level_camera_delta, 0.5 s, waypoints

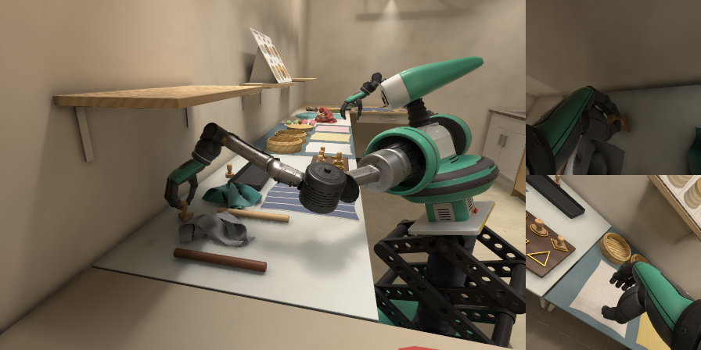R 463 213 1533, -1 100 0, -98 -1 20, 47, tips 15 16 125, 21 78 125, 4 78 125, -12 78 122, -28 80 109. L -232 354 777, 0 100 0, 94 0 34, 9, tips 16 -37 122, 21 -58 124, 3 -65 125, -13 -60 121, -28 -62 109. Base. Camera 406, 0 33 94, 100 0 0

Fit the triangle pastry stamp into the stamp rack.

R500500500499499500501t500500500m500500500r500501500l501499500 L500501500500500500506t499507501i500494501m501497500r500494500l500495500 B500500500
